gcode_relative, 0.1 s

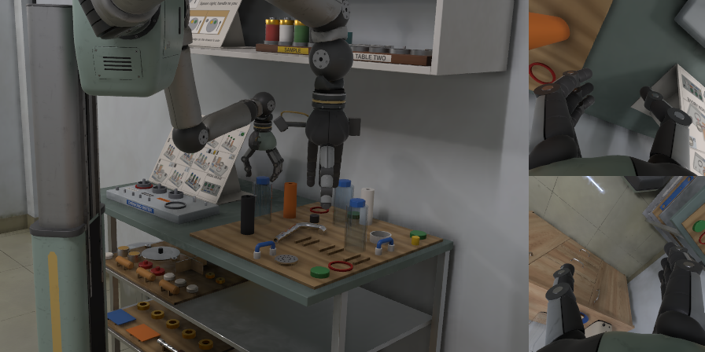R 467 -301 321, 0 0 -100, 0 100 0, 126, tips 0 -75 145, 23 74 147, 0 74 147, -23 74 147. L 306 623 125, 0 5 -100, -96 27 2, 69, tips 0 44 145, 23 -43 147, 0 -43 147, -23 -42 146. Base. Camera 409 -1433 614, -4 97 -23, 100 5 2

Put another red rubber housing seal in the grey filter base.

T2 G91 G1 X28.2 Y-1.8 Z-7.3 A-0.3 B0.4 C2.2 S70.3
